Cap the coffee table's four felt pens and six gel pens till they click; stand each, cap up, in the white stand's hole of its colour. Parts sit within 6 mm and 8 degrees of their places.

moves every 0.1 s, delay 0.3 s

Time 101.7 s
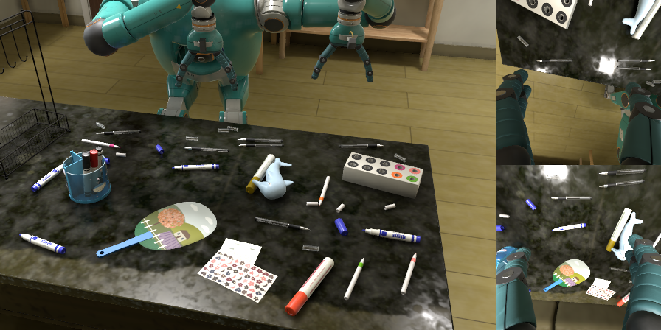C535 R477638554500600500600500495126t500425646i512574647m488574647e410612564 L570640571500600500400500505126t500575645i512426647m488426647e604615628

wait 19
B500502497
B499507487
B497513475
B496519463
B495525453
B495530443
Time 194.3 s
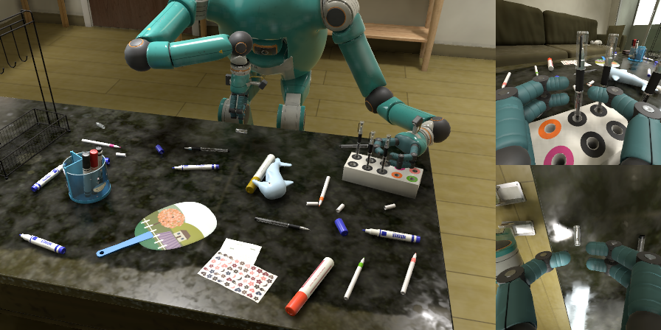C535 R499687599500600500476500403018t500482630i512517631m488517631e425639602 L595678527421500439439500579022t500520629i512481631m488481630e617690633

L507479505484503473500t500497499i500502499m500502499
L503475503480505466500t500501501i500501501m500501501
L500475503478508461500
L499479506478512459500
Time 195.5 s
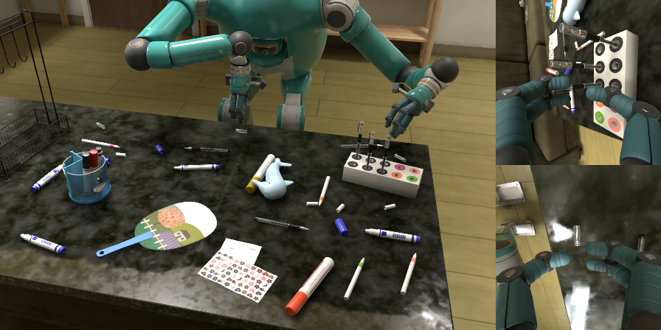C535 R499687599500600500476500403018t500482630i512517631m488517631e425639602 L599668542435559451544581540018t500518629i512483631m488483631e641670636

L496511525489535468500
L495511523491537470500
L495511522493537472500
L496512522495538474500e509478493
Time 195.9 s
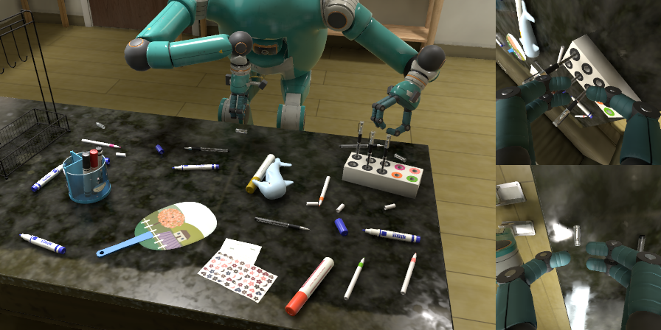C535 R499687599500600500476500403018t500482630i512517631m488517631e425639602 L598673553451578462586551494018t500518629i512483631m488483631e647661638

L497512523498540475500e508477490
L497512524500542477500
L497512524502543478500
L497512523504542481500
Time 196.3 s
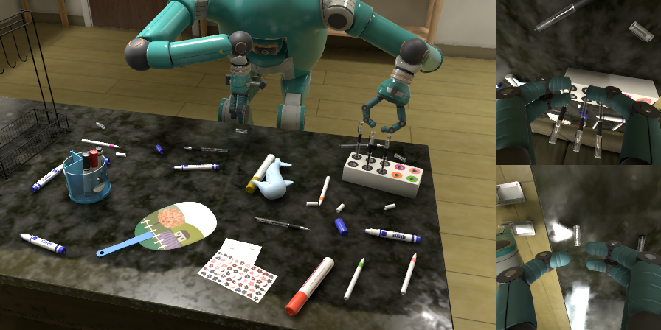C535 R499687599500600500476500403018t500482630i512517631m488517631e425639602 L597679563469592477580512442018t500518629i512483631m488483631e652651635

L496510520505539484500
L497508516505531488500
L498506511504522492500
L500504507503513495500
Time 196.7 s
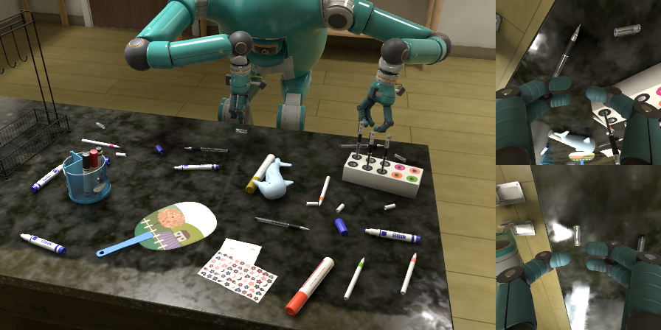C535 R499687599500600500476500403018t500482630i512517631m488517631e425639602 L596684573490599493532497405018t500518629i512483631m488483631e654639628

L500501503501506498500
hold
hold
R500504501
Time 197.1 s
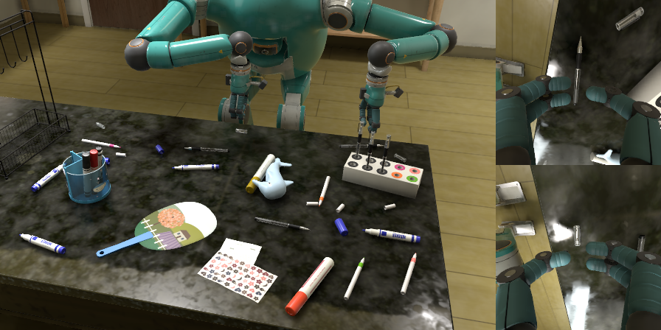C535 R499687599500600500476500403018t500482630i512517631m488517631e425639602 L596687578500600500503500400018t500518629i512483631m488483631e654634625

R501509501 L500501500
R501517501 L500505500
R501523501 L499510499501500500500
R501526501 L499517499
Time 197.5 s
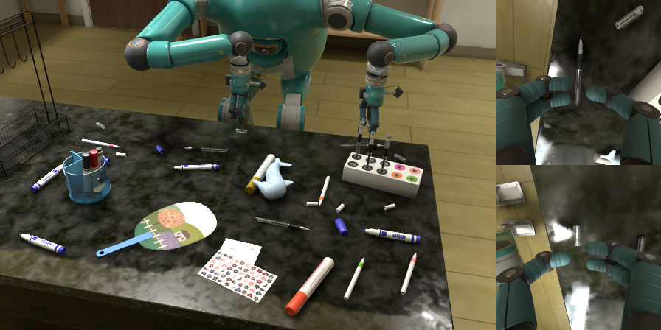C535 R499688599500600500476500403018t500482630i512517631m488517631e425640602 L595686578500600499502499400018t500518629i512483631m488483631e654634625

R501524501 L500522500e498511501
R500519500 L500526500
R500515500 L499526500
R500510501 L499521500
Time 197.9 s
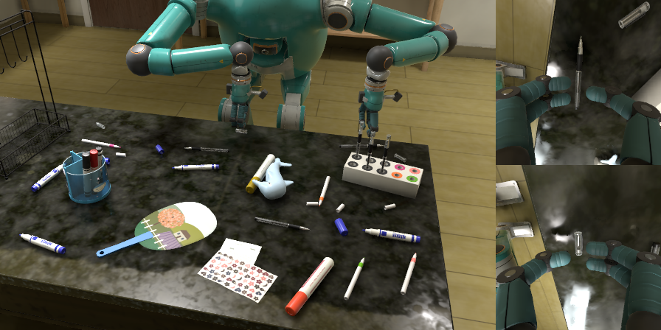C535 R499698599500600500476500403018t500482630i512517631m488517631e425646604 L595692577500600500502500400018t500518629i512483631m488483631e653637625

R500506501t500505500i500496500m500495500 L500515500
R500503500t500506500i500495500 L500510500500500500500
R500503500i500495500m500495500 L500507500t500496500i500505500m500505500
Rt500503500i500495500m500495500 L500504500t500495500i500506500
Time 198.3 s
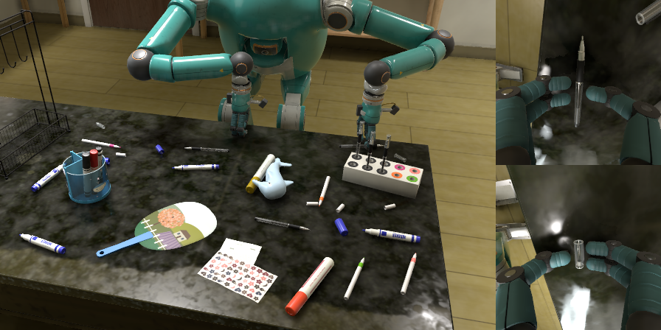C535 R499704599500600500476500403018t500482630i512517631m488517631e425648605 L595702578500600500502500400018t500518629i512483631m488483631e652640625

Rt500498500i500498500m500498500 L501504500i500505500m500505500
R500503500501500500500t500500499i500499499m500499499 L501504500t500496500i500505500m500505500
Rt500501499i500499499m500498499 Li500505500m500505500
R500503501t500502499m500499500 Lt500502501i500502501m500502501
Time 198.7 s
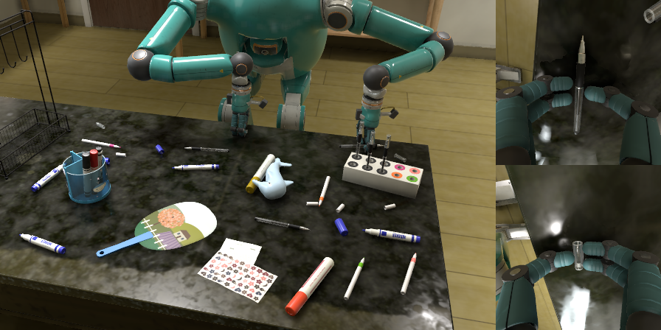C535 R499704599500600499476499403009t500487629i512512631m488512631e425648605 L595704578500600500502500400010t500515629i512487630m488487630e652641625

Ri500498500m500498500 Lt500496497i500503498m500503498
Rt500502499 Lt500490493i500507495m500508495
Lt500485490i500511493m500511493
R500502501
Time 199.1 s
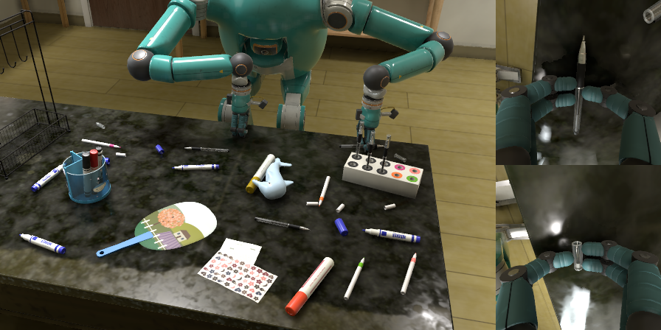C535 R499704599500600500476500403009t500486628i512512630m488512630e425648605 L595704578500600500502500400007t500514629i512490630m488490630e652641625

R500500501 L500500500i500511495m500511495
R500497501t500503499 L500496500t500487493i500512495m500512495
R500489500i500497499m500497499 L500487500
R500480499500502499500 L498478499500499500500t500487492i500512494
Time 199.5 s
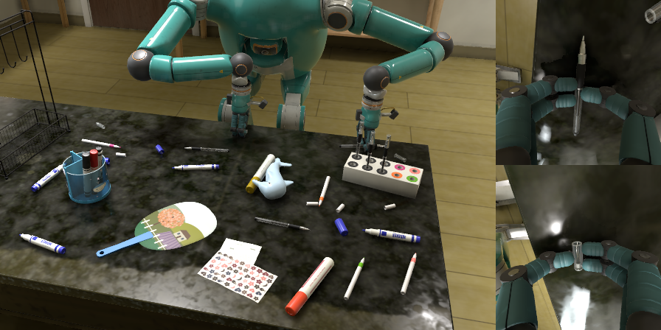C535 R499704599500600500476500403008t500487628i512512630m488512630e425648605 L595704578500600500502500400003t500511627i512491629m488491629e652641625

R500471498500507496500e494484498 L490473498500495502500
R500465496501513492500 L479471496501490505500
R500463494503522487500 L466473493501484508500
R500466494506530483500 L454478490502479511500
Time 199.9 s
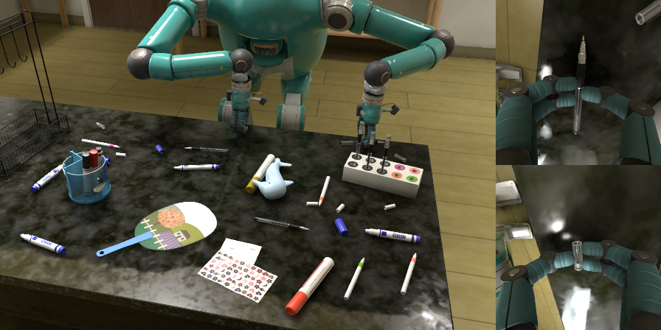C535 R500698599501600500473501404007t500487628i512511630m488511630e424645605 L594698577500600500504500400003t500511628i512491630m488491630e653638624

R500467493509536479500 L447481489504475513500e480517468
R501467493512538477500 L444481488505473514500e476523468
R501468493515537477500 L443480488506473514500e472524468
R501469494517534478500 L443479489507473514500
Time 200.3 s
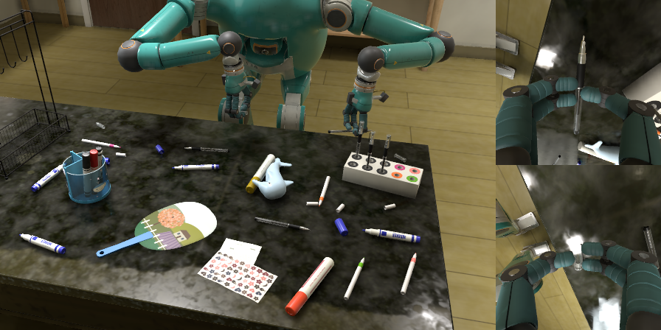C535 R500682597522597501442514420007t500487628i512511630m488511630e414642610 L578687574487599501529504404003t500511628i512492630m488491630e647640612

R501471492519532478500 L441479489509473515500
R501473490520529480500 L441479488510474515500
R501479488516521485500 L442479487512475515500
R501486487510513490500 L443479487513475514500
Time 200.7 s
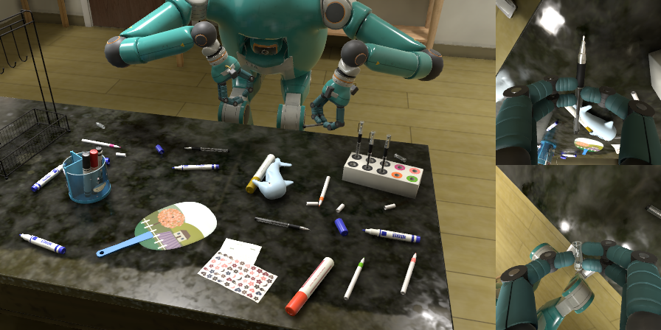C535 R501668594554584501421551466007t500487628i512511630m488511630e403643621 L553678569467594501562522425003t500511628i512492630m488491630e633650598

R501494489505506495500 L446479488513476514500
R501498491 L448480489514478514500
R501500495500500499500 L449482490515480513500
L450485493515481512500
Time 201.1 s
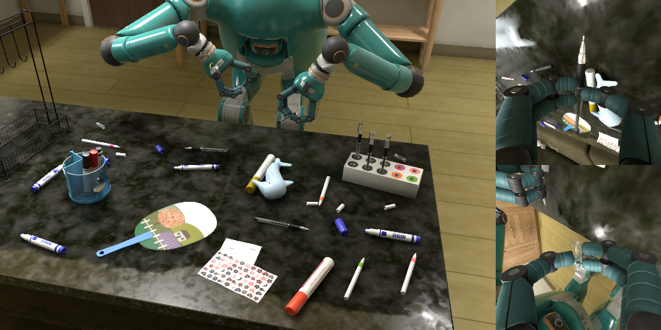C535 R502660589570571500429570500007t500487628i512511630m488511630e401645624 L527669564447585501577548457003t500511628i512492630m488491630e616656587

L461488500511485510500e470513494
Re499496499 L475492506507490507500
L488496508504495504500
L496499508
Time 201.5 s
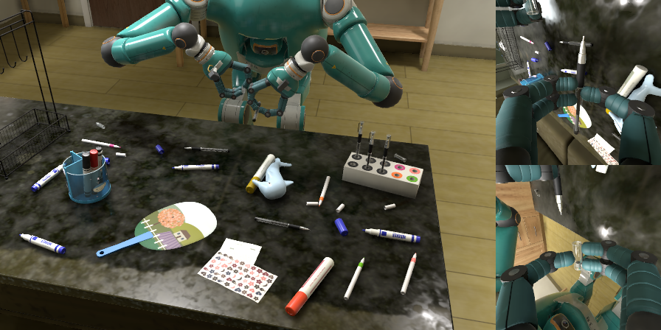C535 R502660587571570500430571501007t500487628i512511630m488511630e401645624 L505661561433574501574567492003t500511628i512492630m488491630e601661582

hold
hold
Rt500502500i500496498m500496498 Lm500511492
hold
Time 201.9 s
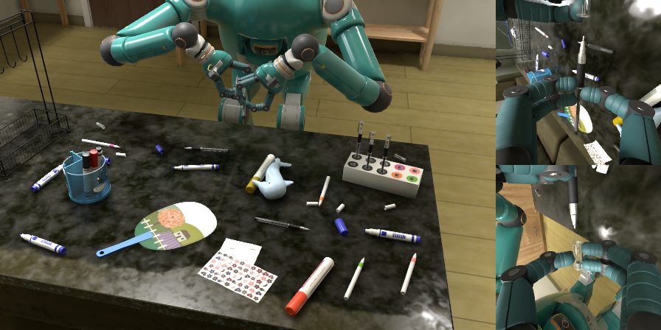C535 R502660587571570500430571500007t500487628i512511630m488511630e401644624 L500659564429571500571571501003t500511628i512492630m488491630e598663583

L500500501
L499500503
L499499505
L499499506
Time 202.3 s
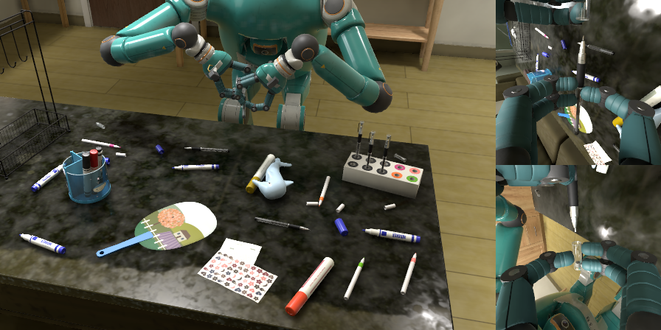C535 R502660587571570500430571500007t500487629i512511630m488511630e401644624 L500660564429571500571571501003t500511628i512492630m488492629e599663583

L499500506
L500500505
L500500505
L500500505
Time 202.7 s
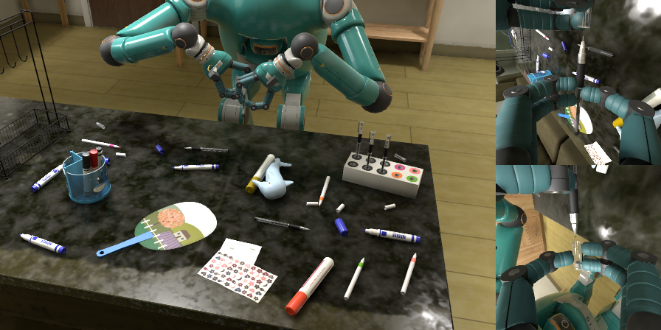C535 R502660587571570500430571500008t500487629i512511630m488511630e401644624 L500659566429571500571571501003t500511628i512492630m488492629e598663583

L500500506
L500500505
L500500505
L500500505
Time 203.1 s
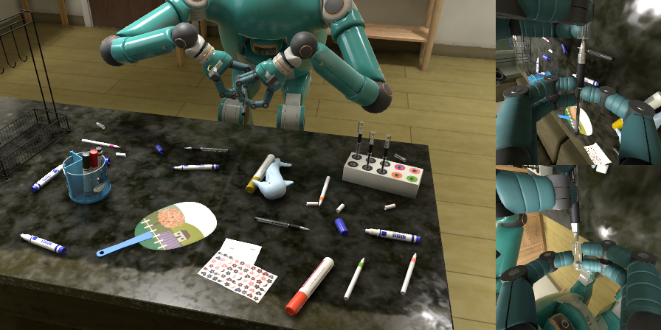C535 R502660587571570500430571500008t500487629i512511630m488511630e401644624 L500659568429571500571571501003t500511628i512492630m488492629e599664583

L500500505
L500500505
L500501505
L501501505
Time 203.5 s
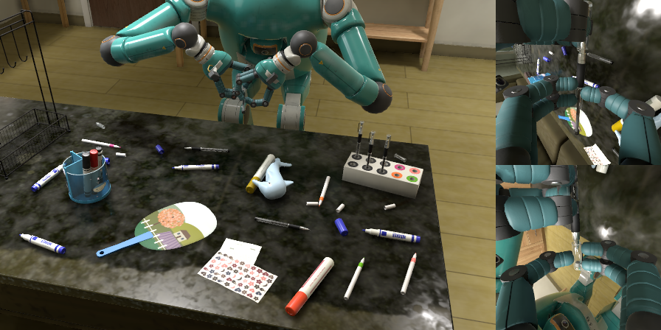C535 R502660587571570500430571500008t500487629i512511630m488511630e401644624 L500659571429571500571571501003t500511628i512492630m488492629e599664584

L500500506
L500500506i500512492m500511493
L500500506
L500500506
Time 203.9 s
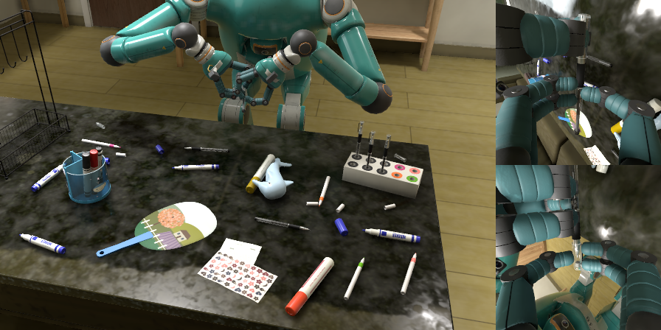C535 R502660587571570500430571500008t500487629i512511630m488511630e401644624 L500659573429571500571571501003t500511628i512492630m488492629e599664584

L500500506
L500500503
L500500500
L500500497
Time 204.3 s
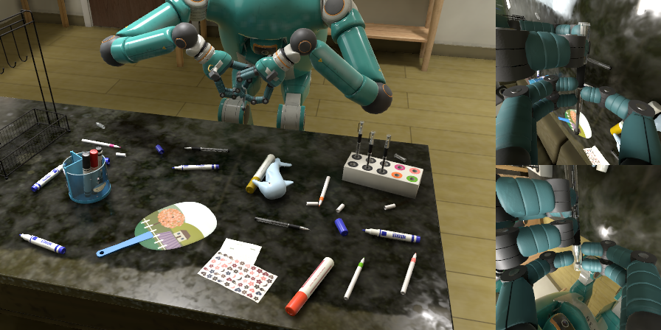C535 R502660588571570500430571500008t500487629i512511630m488511630e401644624 L500659575429571500571571501003t500511628i512492630m488492629e599665584

L500500495
L500500495
L500500496
hold
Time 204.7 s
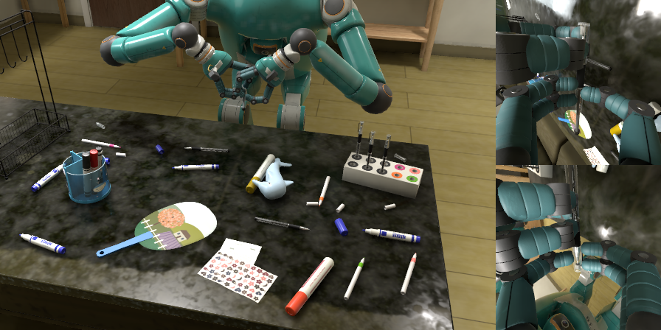C535 R502660587571570500430571500008t500486629i512511630m488511630e401644624 L500659574429571500571571501003t500511628i512492630m488492629e599665584

hold
hold
Rt500504499
Rt500501499i500499499m500499499
Rt500499500i500501500m500501500
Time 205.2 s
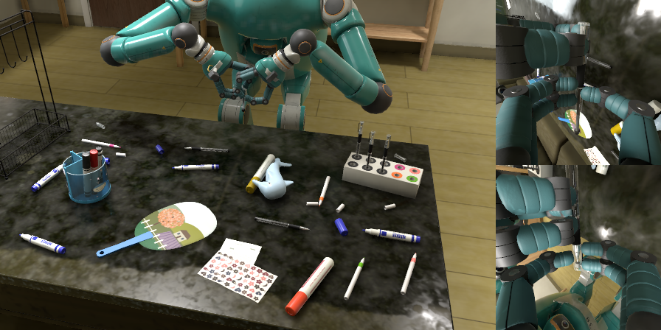C535 R502660587571570500430571500008t500486629i512511630m488511630e401644624 L500659573429571500571571501003t500511628i512492630m488492629e599664584

Rt500497500i500502500m500502500
Rt500496500i500504500m500504500
Rt500495500i500505500m500505500
Rt500496500i500506500m500506500
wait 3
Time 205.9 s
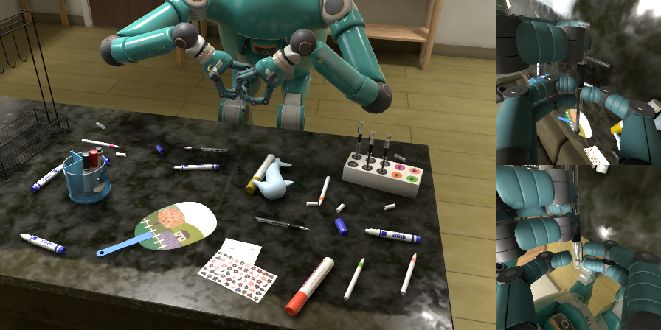C535 R502660587571570500430571500017t500482629i512515630m488515630e401644624 L500659573429571500571571501003t500511628i512492630m488492629e599664584

hold
R498497500
R495494500 L502500500
R491491500 L510500501501497501500
R489489500 L521499501503494502500
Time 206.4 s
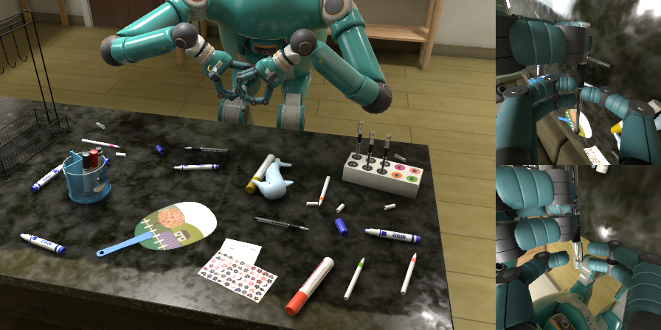C535 R502660587571570500430571500022t500480629i512519631m488519630e401644624 L500659573429571500571571501003t500511628i512492630m488492629e599664584

R490490499 L537498500505490504500
R493493499 L551497500506487506500e548508535
L561497502507485507500e554510547
R499499500 L566497502509484508500e552509557
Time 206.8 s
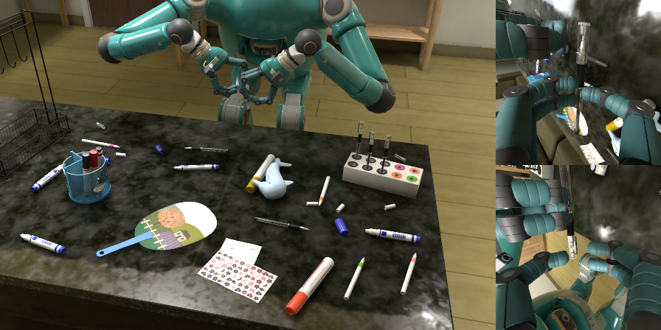C535 R498656587571570500430571500022t500480629i512519631m488519630e398641626 L506659573428569498569572507003t500511628i512492630m488492629e608666589

L566498502509484508500e544511562
L565498502509484509500e533512565
L563499504510485510500e522514564
L563499505510485510500e513514562
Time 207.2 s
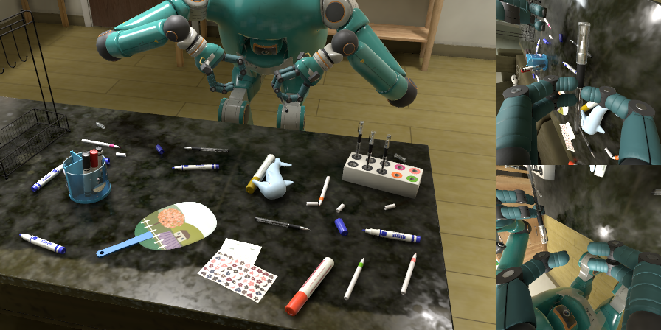C535 R497654587571570500430571500022t500480629i512519631m488519630e398641626 L533657573422562488557577530003t500511628i512492630m488492629e630670612

L564500503510485510500e506512556
L563500501510486510500e502508547
L561500500510487511500e501505538
L561499501510488511500e501502531
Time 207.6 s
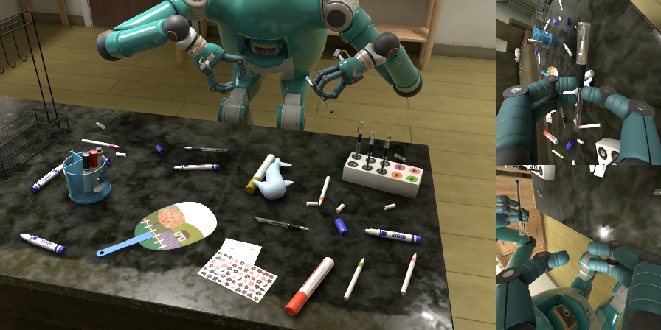C535 R497654587571570500430571500022t500480629i512519631m488519630e398641626 L560656575418553478536578552003t500511628i512492630m488492629e637676638

L562498502510488511500e502499526
L565496502510488512500e503496522
L566497501510488513500e505494516
L567499500511488514500e507492511
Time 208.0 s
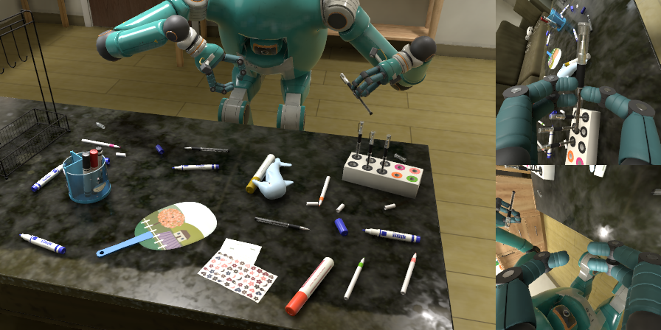C535 R497654587571570500430571500022t500480629i512519631m488519630e398641626 L587656575416544469513573567003t500511628i512492630m488492629e638676653

L565499500511489514500e508490506
L559499498510489515500
L541501492510490515500
L519503485511491515500
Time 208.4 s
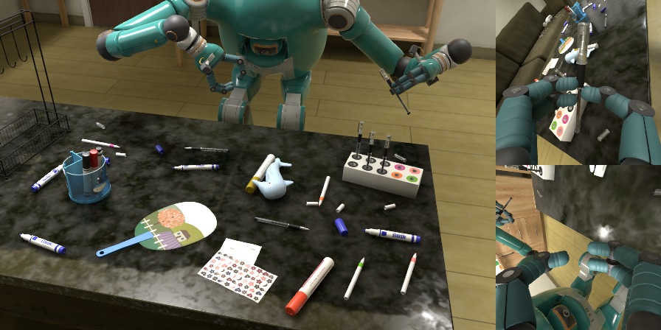C535 R497655587571570500430571500022t500480629i512519631m488519630e398641626 L615654575415533460487561578003t500511628i512492630m488492629e641673658

L490504476511491515500
L467506468510491515500
L455508463510491516500
L452509461510492517500
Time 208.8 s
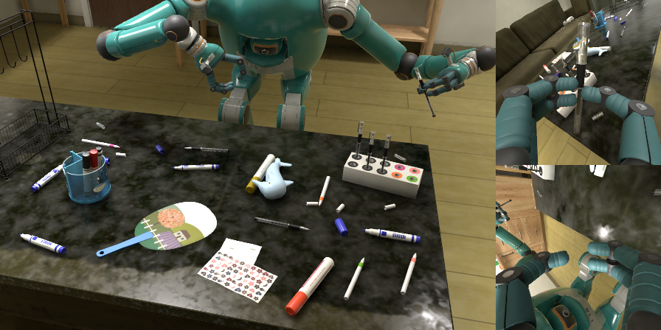C535 R497655587571570500430571500022t500480629i512519631m488519630e398641626 L629654570415521452464543583003t500511628i512492630m488492629e641672656

L452509462509493516500
L454509464508494515500
L458512467507495513500
L464517471506496511500
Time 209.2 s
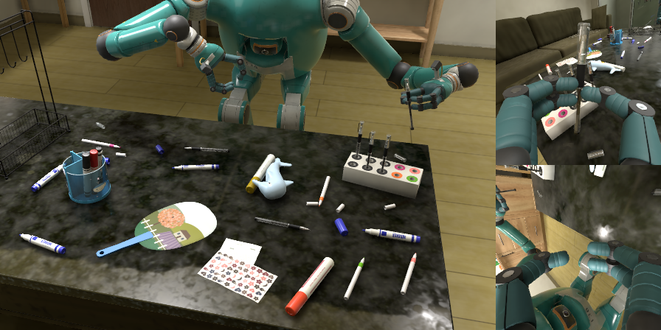C535 R497654587571570500430571500022t500480629i512519631m488519630e398641626 L610657555417509444447520582003t500511628i512492630m488492629e633681651

L473520480504497507500
L483520489
L492515495
L497509498500500500500
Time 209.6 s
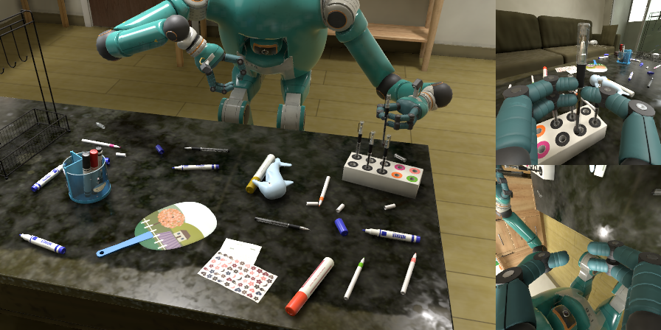C535 R497654587571570500430571500022t500480629i512519631m488519630e398641626 L593662541420500440440502580003t500511628i512492630m488492629e624688646

hold
L500501500
hold
hold
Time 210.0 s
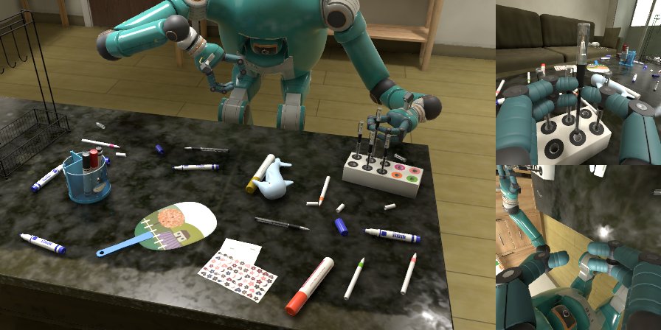C535 R497654587571570500430571500022t500480629i512519631m488519630e398641626 L590668539421500439439501579003t500511628i512492630m488492629e622689645

hold
L500502501
L500505502
L500506502
L500506501
L500505500
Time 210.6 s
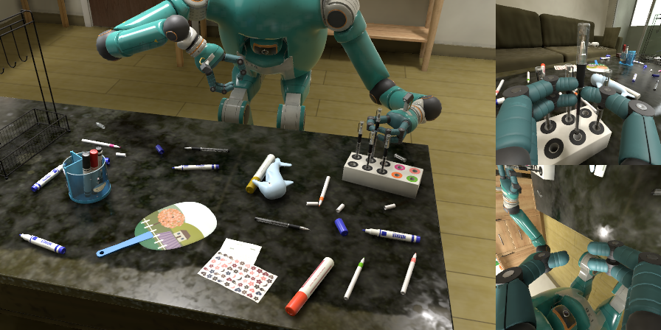C535 R497654587571570500430571500022t500480629i512519631m488519630e398641626 L590668540421500439439501579003t500511628i512492630m488492629e622689646

L500505500
L500505500
L500506500
L500506500
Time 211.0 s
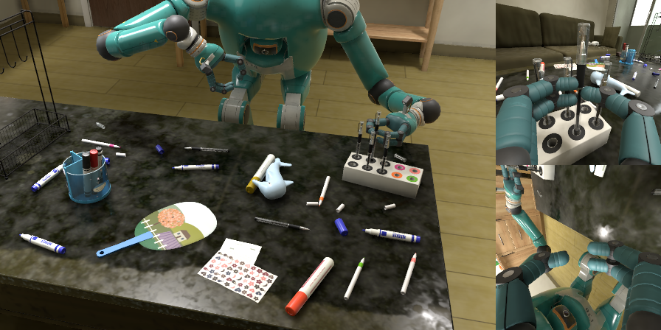C535 R497654587571570500430571500022t500480629i512519631m488519630e398641626 L590671540421500439439501579003t500511628i512492630m488492630e621690646

L500506500
L500505500
L500505500
L500505500
